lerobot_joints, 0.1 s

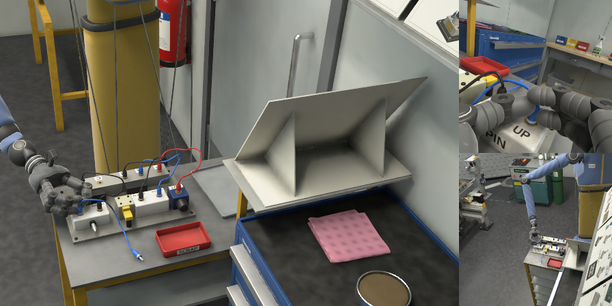R joints 35 72 -91 86 48 1 157, 770 -624 78, 97 19 -13, 21 -96 18, 0, tips 0 -12 161, 15 0 157, -15 11 162. Torso joints 910. Base. Camera 1937 -1088 1116, -63 52 -57, 60 80 6
{"j1.pos": 34.8, "j2.pos": 71.8, "j3.pos": -91.4, "j4.pos": 86.3, "j5.pos": 47.8, "j6.pos": 0.8, "j7.pos": 157.4, "grip.pos": 0, "thumb_x.pos": 0.0, "thumb_y.pos": -11.5, "thumb_z.pos": 160.8, "index_x.pos": 15.2, "index_y.pos": -0.1, "index_z.pos": 157.0, "middle_x.pos": -15.2, "middle_y.pos": 11.2, "middle_z.pos": 162.3, "t1.pos": 909.9, "forward.pos": 0.0, "left.pos": 0.0, "turn_left.pos": 0.0}

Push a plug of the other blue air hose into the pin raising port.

{"j1.pos": 34.8, "j2.pos": 71.5, "j3.pos": -91.4, "j4.pos": 85.9, "j5.pos": 47.6, "j6.pos": 0.7, "j7.pos": 157.5, "grip.pos": 0, "thumb_x.pos": 0.0, "thumb_y.pos": 7.3, "thumb_z.pos": 146.7, "index_x.pos": 15.2, "index_y.pos": -7.4, "index_z.pos": 152.4, "middle_x.pos": -15.2, "middle_y.pos": -8.9, "middle_z.pos": 151.3, "t1.pos": 909.3, "forward.pos": 0.0, "left.pos": 0.0, "turn_left.pos": 0.0}
